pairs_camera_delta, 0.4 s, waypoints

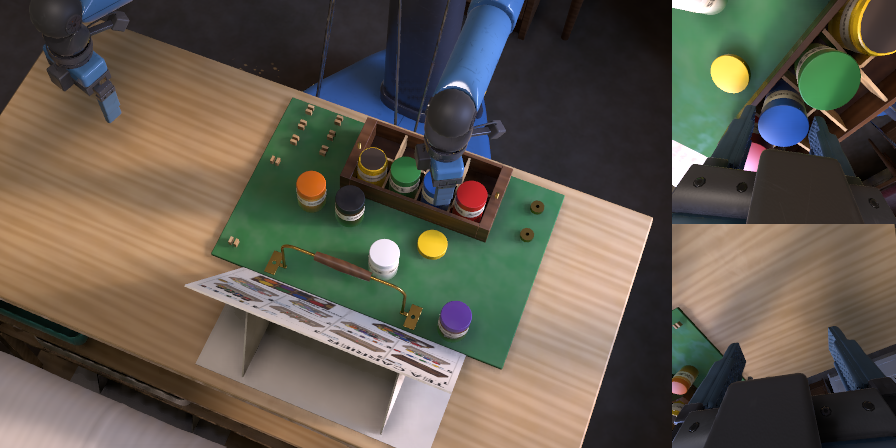R -409 -213 1633, 0 43 90, -76 -59 28, 94. L 179 -74 1712, 1 43 90, -13 -90 43, 61. Base. Camera 1614, 0 -43 -90

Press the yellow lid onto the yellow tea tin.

R: position x=+0 y=+0 z=+0 | L: position x=+0 y=-7 z=-24 rotation rx=+0.0 ry=-0.9 rz=-1.8 grip=+4 | base forward=+0 left=+0 turn_left=+0.0
